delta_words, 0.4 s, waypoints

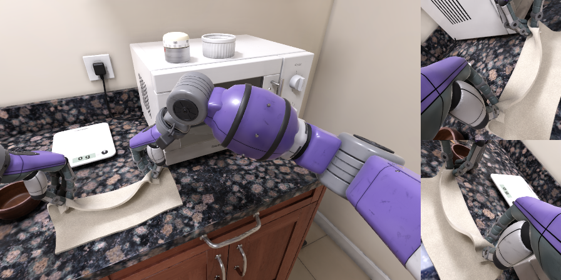R -132 341 368, 0 100 0, -91 0 43, 0, tips 16 42 122, 21 58 125, 4 56 124, -13 52 121. L -296 341 294, 0 100 -1, -26 -1 -96, 0, tips 17 -44 121, 21 -59 125, 4 -55 124, -12 -52 122. Camera 412, 0 56 83, 100 0 0

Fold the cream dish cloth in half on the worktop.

R left 5 down 7 away 11 tipaway 0 close 1t502521490i499485494m501493497r500500500 L left 4 down 7 away 11 tipaway 1t501481491i499516494m500507497r500499500
